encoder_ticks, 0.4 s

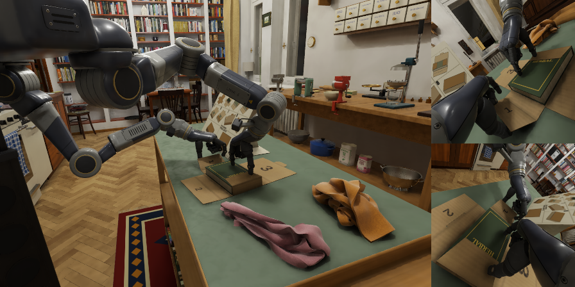R joints 2 98 118 89 -83 -95 -153, 405 -357 44, -1 -1 -100, 45 89 -1, 55, tips 19 -2 124, 15 92 126, 6 44 71, -10 40 63, -21 40 57. L joints -52 33 20 74 24 -58 -35, 462 -227 26, 9 -36 -93, -44 82 -36, 37, tips 14 -11 113, 15 -82 115, 7 -44 74, -10 -40 66, -21 -39 59. Torso joints 535. Base. Camera -268 -640 368, 83 46 -32, 48 -88 -4
2072,3167,3391,3058,1107,970,309,55,19,-2,124,15,92,126,6,44,71,-10,40,63,-21,40,57,1460,2426,2275,2887,2319,1392,1654,37,14,-11,113,15,-82,115,7,-44,74,-10,-40,66,-21,-39,59,535,0,0,2048

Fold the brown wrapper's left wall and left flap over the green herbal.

2081,3158,3400,3048,1112,970,303,40,15,3,125,15,91,126,6,44,71,-10,41,63,-21,39,57,1457,2432,2272,2889,2312,1389,1664,37,16,-11,113,15,-82,115,6,-44,74,-10,-40,67,-21,-39,59,534,0,0,2048
